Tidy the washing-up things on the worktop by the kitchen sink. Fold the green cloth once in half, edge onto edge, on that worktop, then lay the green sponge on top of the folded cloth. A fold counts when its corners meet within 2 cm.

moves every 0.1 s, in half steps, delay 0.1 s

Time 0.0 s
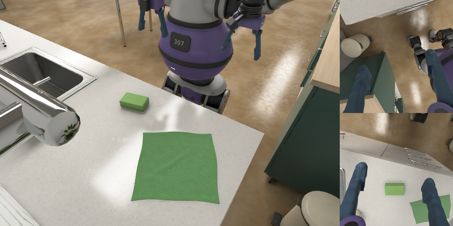C545 R481595453500600500583500444100e419552502 L557597416500600500417500556100e634540440

hold
L501500498
L504500495499498502500
L509498489499494504500
L514498483499488507500
L519500477498484509500e525526508
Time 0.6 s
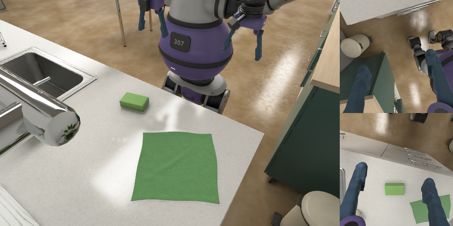C545 R481595453500600500583500444100e419552502 L558597415499600499416499554100e635541441

L523502472497482510500e529532512
L526504469500480513500e532546509
L526508467500480516500e532556506
L522512464500478516500e528564500
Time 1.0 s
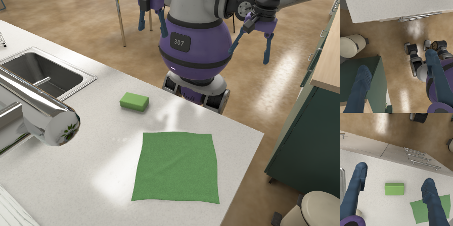C545 R481595453500600500583500444100e419552502 L563597409490599498410492542100e642550442

L518518463501478514500
L510524464503480515500e516572490
L500528466503482515500e509578484
L489530467504484514500e499582473
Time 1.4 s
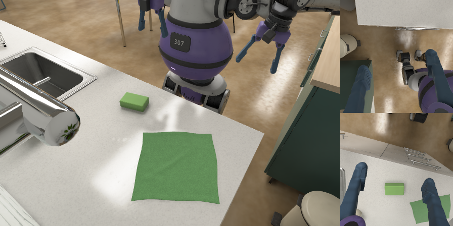C545 R481595453500600500583500444100e419552502 L567601401478597497406480527100e647565441

L476532469505488512500e486576467
L464530472504492511500e477570459
Re500500500 L452528476504496508500e466564456
L444522476502498507500e456550453
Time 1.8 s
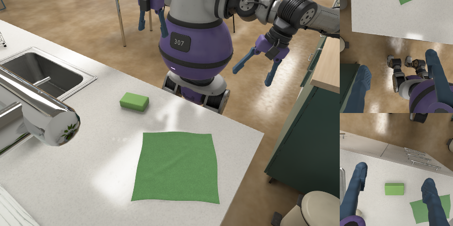C545 R481595453500600500583500444100e419552502 L562608394468595498407469517100e644582434

L436516480499500504500e450540450
L435510484499502502500e448526453
L438504490497504500500e450516458
L441502492496504499500e453508463
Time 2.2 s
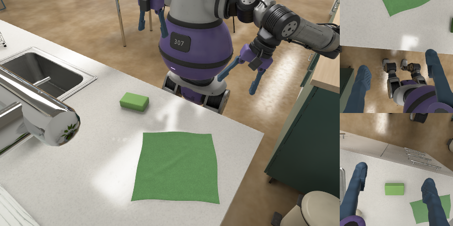C545 R481595453500600500583500444100e419552502 L549612390465594499408466517100e634592424

L448498493494502498500e455506467
L455496494494502498500e462498473
L463496498494502498500e468492479
L473496498496502499500
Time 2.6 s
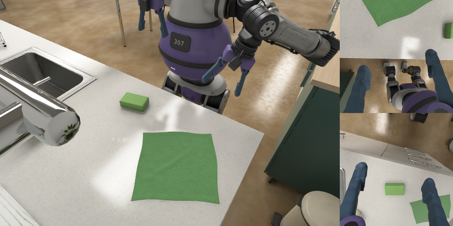C545 R481595453500600500583500444100e419552502 L537612388467594496407468521100e623593416

L484496500
L494498500
L498500499498500499500
hold
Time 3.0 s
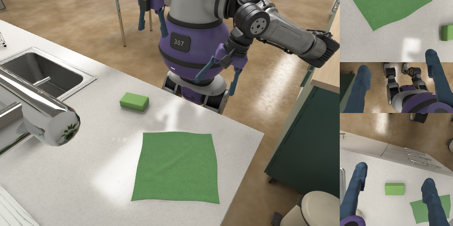C545 R481595453500600500583500444100e419552502 L533611388468594495407470522100e620592414

hold
L498502499
L485510490501498496500
L466522479503496490500
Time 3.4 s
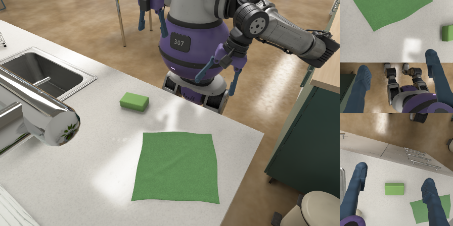C545 R481595453500600500583500444100e419552502 L533611388468595494407470522100e619592414

L446532465504494485500
L432540456504492480500
L425544453504490477500
L423546451504488477500
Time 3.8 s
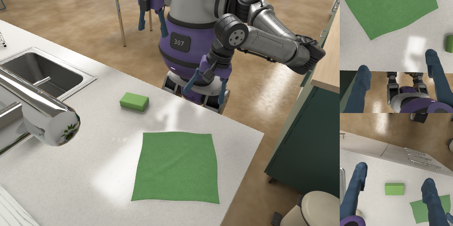C545 R482595453500600500583500444100e419552502 L522618381479598497404480517100e603595407

L426550451504488477500
L428552452504490477500
L435558459503494484500
L445562466500496494500
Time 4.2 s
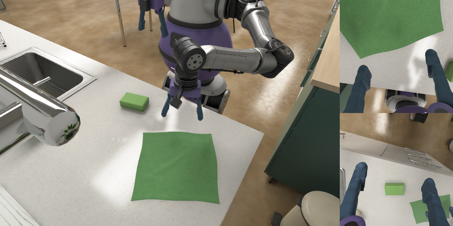C545 R481595453500600500583500444100e419552502 L506628370497600500400497509100e577594404

L464554475
L477542484
L489524491
hold
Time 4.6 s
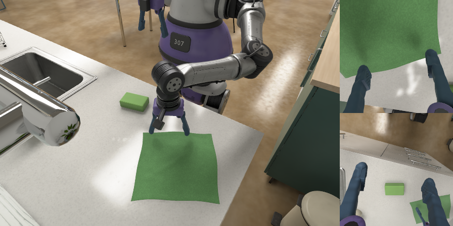C545 R481595453500600500583500444100e419552502 L497640364500600501400500507100e564596405

L501500498
hold
L500500500
L498504499
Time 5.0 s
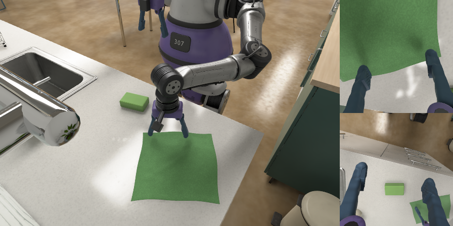C545 R481595453500600500583500444100e419552502 L496641364500600500400500507100e564597405

L498510499
L498512499
L500512497
L500510497
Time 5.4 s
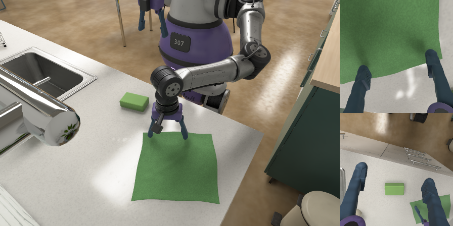C545 R481595453500600500583500444100e419552502 L496643364500600500400500507100e564597405

L500510497
L498510499
L498512499
L498512499
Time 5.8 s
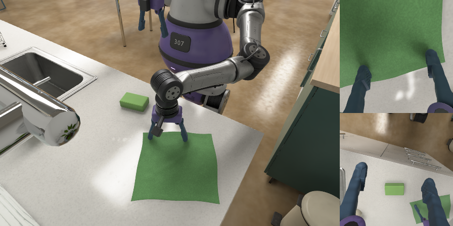C545 R481595453500600500583500444100e419552502 L496645363500600500400500507100e564598406

L500510500
L500510500
L500512500
L500500500
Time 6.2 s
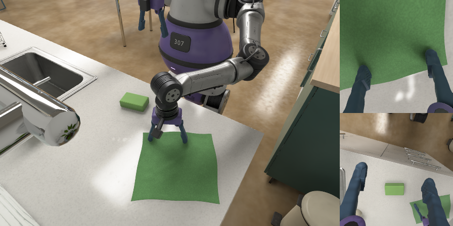C545 R481595453500600500583500444100e419552502 L496647363500600500400500507100e563599406

hold
hold
hold
hold
hold
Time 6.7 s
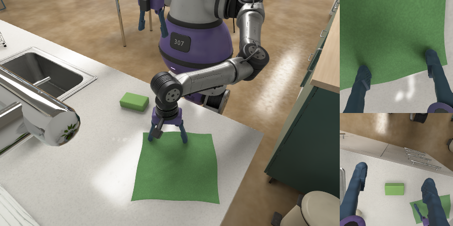C545 R481595453500600500583500444100e419552502 L496647363500600500400500507100e563599406

R503502497500504497500 L500502500
R505506491498510496497 L499504502
R509508486500516494500 L494504510500496500500
R513512482499522492493 L489504522500492500500
R516514477496528489500 L482504534500490500500
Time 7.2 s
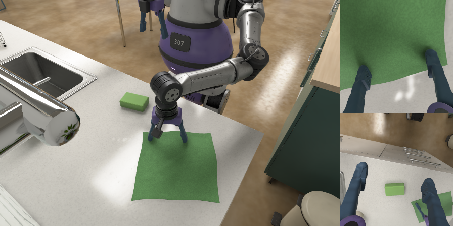C545 R483596452503600500579497438097e419553502 L495647364500600500400500506100e563599406

R516516474496532489497 L475504545500486500500
R518518473498532487500 L472504552502484501500
R519518471496534486496 L473504553503482500500
R519518471496534486500 L473504551501484498500
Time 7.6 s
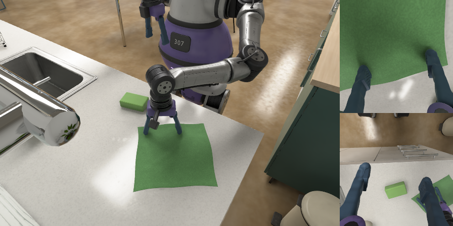C545 R486600446511599496562490422090e420555500 L491647373500600499400500496100e563601406

R518516473496534486497 L475504545500486500500
R517516470496534486500 L483504536502488501500
R517516470496534486496 L488500527503492500500
R519518471496534486500 L493482515
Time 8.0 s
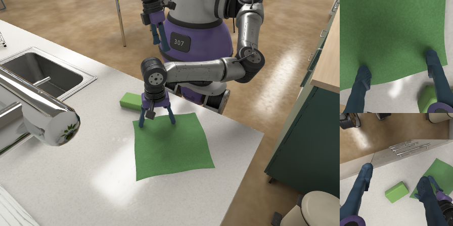C545 R490603440519598489538483409083e420558499 L486647382500600499401500485100e561602407

R518518473496534486497 L502458501500498500490
R518516473496534486500 L525450479494498500500
R518516473496534489497e507498495 L552460460490498499478
R519516471496532489500 L570476444487498500500
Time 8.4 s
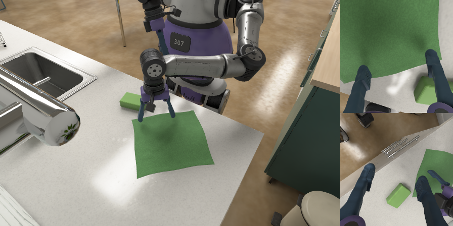C545 R494607433525595481510478403076e421561497 L487640382500600498402500483097e563599406

R517516470496532486496 L578490438487498500488
R516518472496534486500 L580496439487498500500
R516518472496534486497 L580496439486498498488
R519516471496534486500 L581494438486498498500e560500501
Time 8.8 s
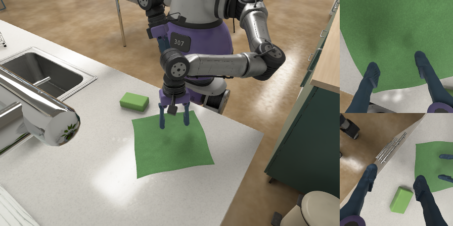C545 R498611427528592472483476404069e422561496 L504637369500599489402498481066e577597404

R518516473496534486496 L578496438486498498488
R516516472496534486500 L575500442486498498500
R516516472495534488497 L567504449486498498500
R516516472496534489500 L544518466
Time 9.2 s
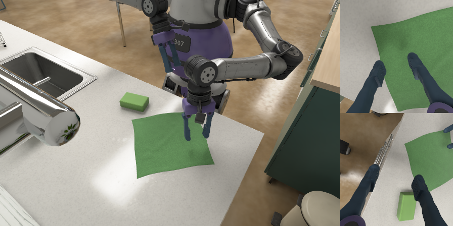C545 R502615421529588462456476413062e425563493 L521636356501597478402497480042e590597405

R516516472498534487496 L520528483
R516518472496534486500 L505520494
R516518472496534486497
R518516473496534486500
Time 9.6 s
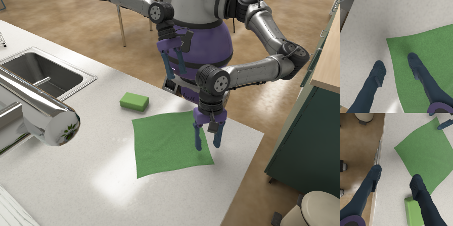C545 R505619414525584453433480428055e429563490 L527640351502597474402497480042e594598405

R515516473496534486496
R515516473496534486500 L500502500
R515516473495534488497
R513516475496534489500
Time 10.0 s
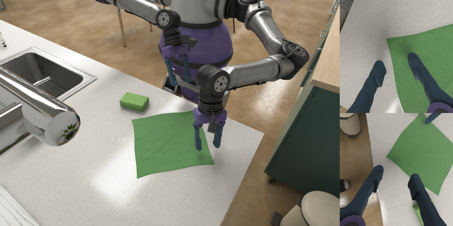C545 R509622408521580444415486449048e434565487 L527640351502597474402497480042e594598405

R513516475498534487497
R515520473496532486500e531510485
R516526472496528489500
R525542461498518493500
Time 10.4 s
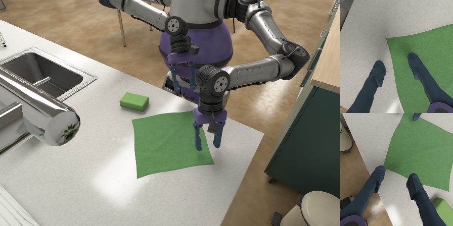C545 R512626402513577438404494472042e441568483 L527640351502597474402497479042e594598405

R530556452
R525550458
R519536471
R509518486 L499498502
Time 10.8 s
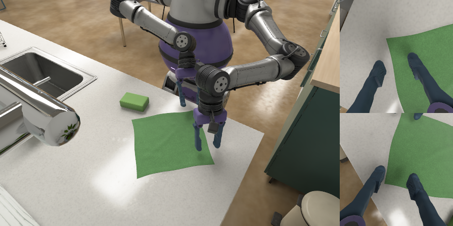C545 R518637393510577437402497480042e452576478 L527640351502597474402497479042e594598406

hold
R500500500
R500500500
L500502500
R501510498 L503510497
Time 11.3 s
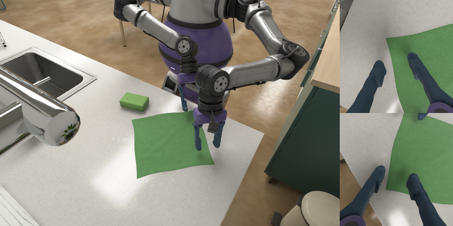C545 R519639391511576436402497480042e454578478 L527640351502597474402497479042e594598405

R505520497500502500500 L502520494500502500500
R504522498 L501522496
R501518498 L501518498
R500514500 L500514500
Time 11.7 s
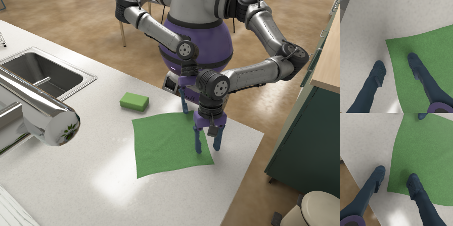C545 R520642391510577436402497481042e456580477 L527643350502597474402497480042e594599406

R502512501500500500489 L500514500500500500489
R497508500 L497508500
R494504498500500500481 L496504499500500500479
R491502498 L491504498
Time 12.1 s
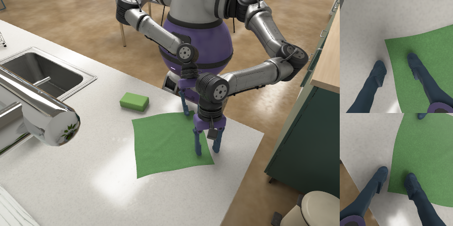C545 R520645391510576436402497481031e456582477 L527646350502597474402497480033e594600406

R493502499500500500491 L491502498500500500490
R494502498 L491502498
R494502498500500500494 L494502498498500499494
R493502499500500500494 L496504499498500499494
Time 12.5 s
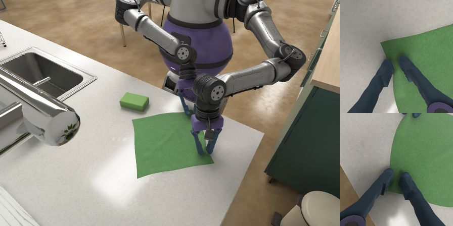C545 R518645391510576436402497481012e455582477 L525646350502597475402497480012e593600406

R493502499500500500495 L494502498
R494502498 L494502498
R496500499 L496502499
R496494499 L497496500500500500490
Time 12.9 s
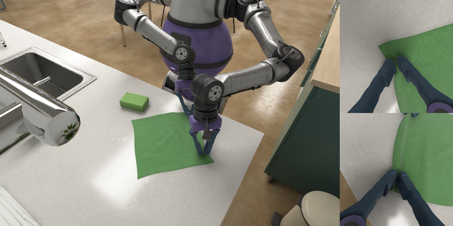C545 R517645390510576436402497481002e454582478 L524646350502597474402497480006e591600405

R498486499 L498488499
R500476500 L500478500
R502474501 L500472500
R500482500 L500480500
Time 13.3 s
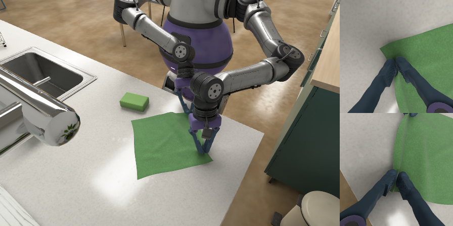C545 R516642390510576436402497481001e453580478 L524644350502597474402497480001e591599405

hold
hold
hold
hold
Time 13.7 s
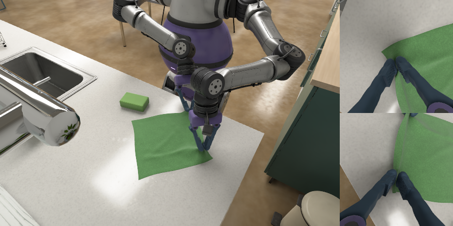C545 R516640390510576436402497481001e453579478 L524641350502597474402497480001e591598405

hold
hold
hold
hold
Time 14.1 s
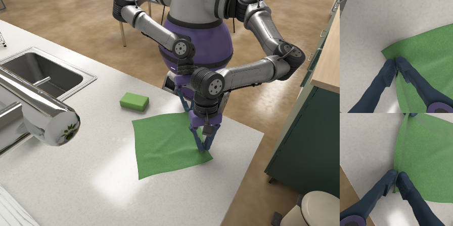C545 R516640390510576436402497481001e453579478 L524641350502597474402497480001e591598405

hold
hold
hold
R500500500
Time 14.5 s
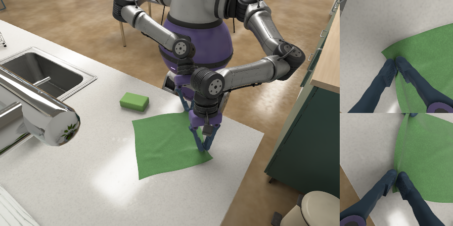C545 R516640390510576436402497481001e453579478 L524641350502597474402497480001e591598405

hold
R502496501 L501498498
R506478502 L506478500
R512454502 L512454502
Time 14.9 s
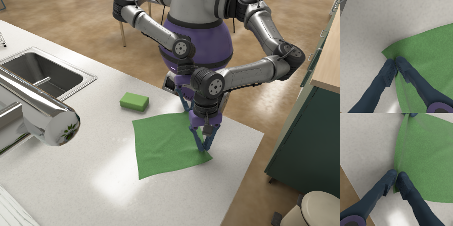C545 R516640390510576436402497481001e453579478 L524641350502597474402497480001e591598405

R517436504 L517434504
R522426505 L522424505
R520434504 L519434503
R514452502e510470503 L513452503
